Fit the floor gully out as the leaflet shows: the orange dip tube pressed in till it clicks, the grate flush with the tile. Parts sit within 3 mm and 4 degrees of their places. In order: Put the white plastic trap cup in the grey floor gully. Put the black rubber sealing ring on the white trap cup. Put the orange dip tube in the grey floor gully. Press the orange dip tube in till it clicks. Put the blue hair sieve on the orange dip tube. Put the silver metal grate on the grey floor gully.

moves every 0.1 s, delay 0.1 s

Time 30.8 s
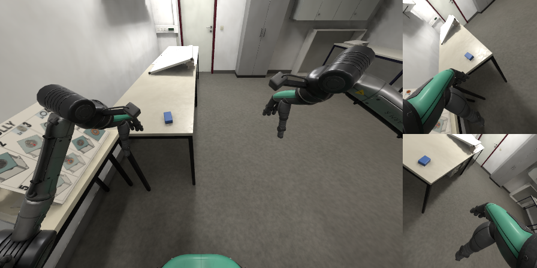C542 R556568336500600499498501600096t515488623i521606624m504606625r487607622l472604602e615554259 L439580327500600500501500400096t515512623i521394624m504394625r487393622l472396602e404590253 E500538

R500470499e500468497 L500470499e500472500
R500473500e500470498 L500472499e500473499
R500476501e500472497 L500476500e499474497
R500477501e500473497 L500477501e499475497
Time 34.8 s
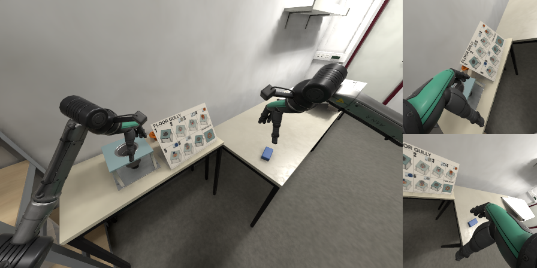C538 R556572344499600499498501600096t515488623i521606624m504606625r487607622l472604602e616551260 L439583334500600500501500400096t515512623i521394624m504394625r487393622l472396602e404591260 E500538

B511486587
B511487584
B510487581
B510488578
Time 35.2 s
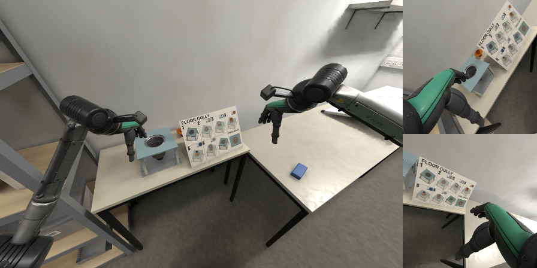C538 R556572344499600499498501600096t515488623i521606624m504606625r487607622l472604602e616551260 L439583334500600500501500400096t515512623i521394624m504394625r487393622l472396602e404591260 E500538

B509488573
B509489568
B507490563
B507491557
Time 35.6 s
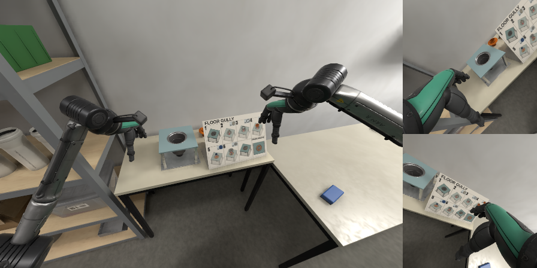C538 R556572344499600499498501600096t515488623i521606624m504606625r487607622l472604602e616551261 L439583334500600500501500400096t515512623i521394624m504394625r487393622l472396602e404591259 E500538

B506491551
B506493544
B504494538
B504495531
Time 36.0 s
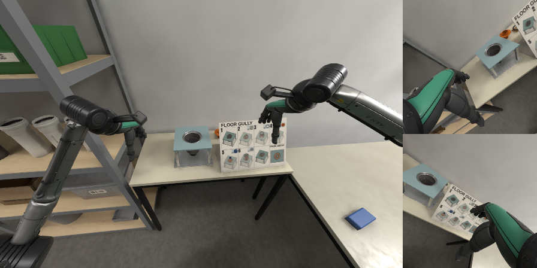C538 R556572344499600499498501600096t515488623i521606624m504606625r487607622l472604602e616551262 L439583334500600500501500400096t515512623i521394624m504394625r487393622l472396602e404591258 E500538

B503496524
B502497516
B501499508
hold
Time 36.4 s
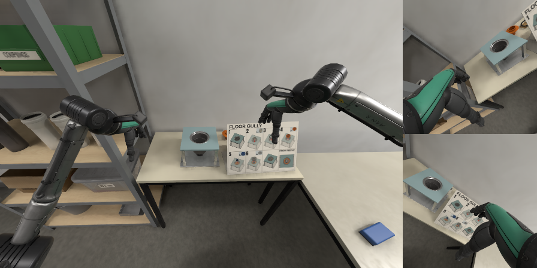C538 R556572343499600499498501600096t515488623i521606624m504606625r487607622l472604602e616551263 L439583334500600500501500400096t515512623i521394624m504394625r487393622l472396602e404591257 E500538

hold
hold
hold
hold
E501503
